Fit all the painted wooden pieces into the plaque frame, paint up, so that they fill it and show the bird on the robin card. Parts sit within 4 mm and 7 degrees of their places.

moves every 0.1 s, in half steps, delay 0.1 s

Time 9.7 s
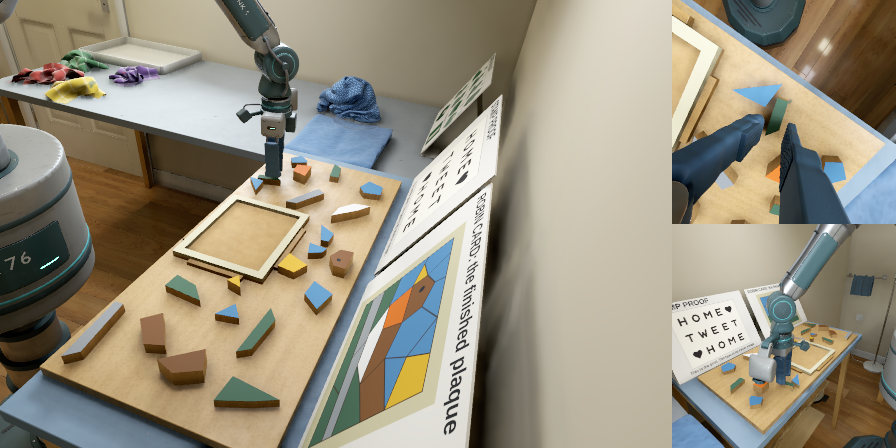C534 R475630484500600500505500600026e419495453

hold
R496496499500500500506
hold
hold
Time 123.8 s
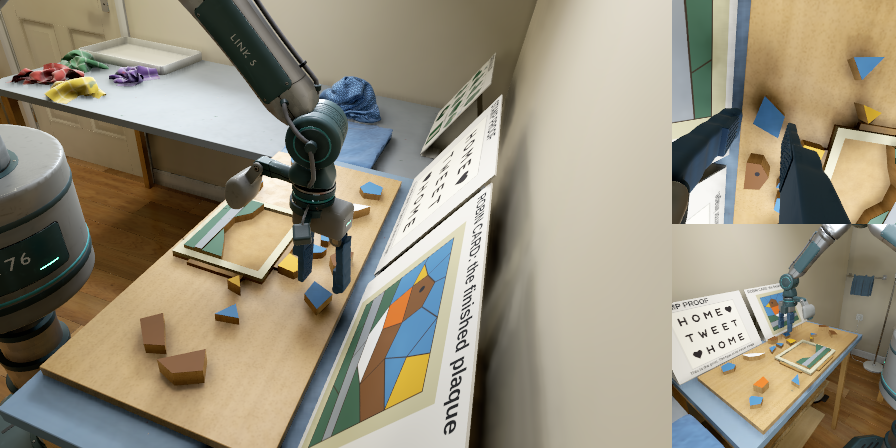C534 R499628388500600500410500544052e430498400

R496510501
R498504500
hold
hold
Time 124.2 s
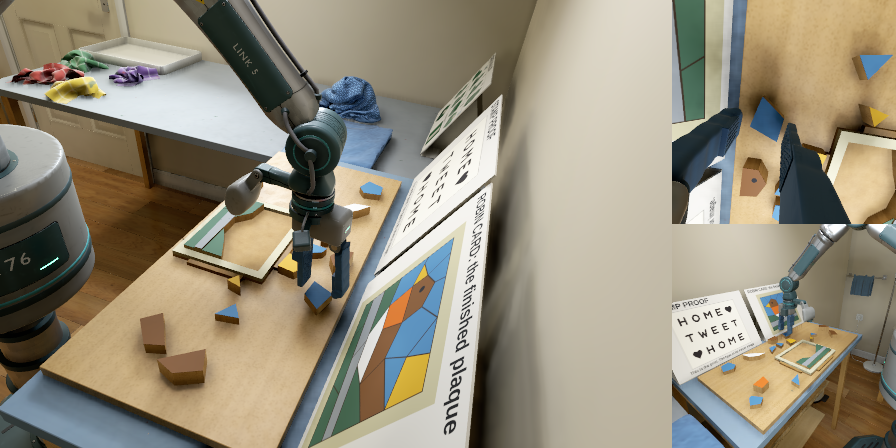C534 R499630388500600500410500544052e431499400

hold
R498500498
R500502500502500498500
R500506500
R500508500
R500510500
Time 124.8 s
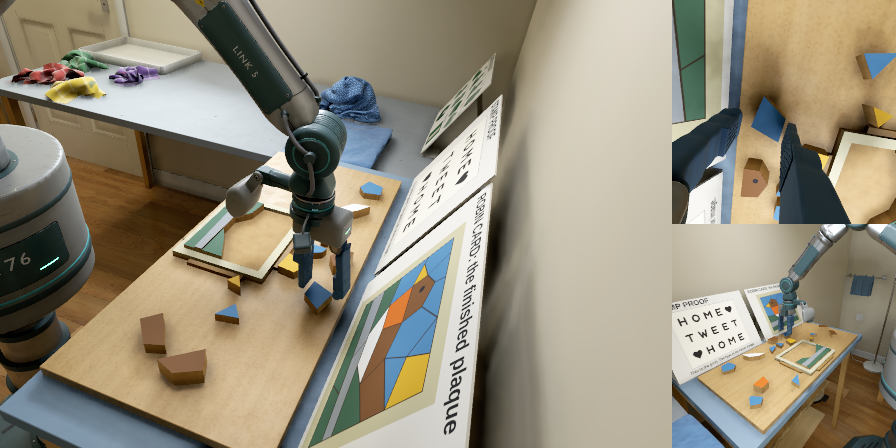C534 R499631388501600500410500544052e431500400

R500510500
R498508500
R496508501
R496508501
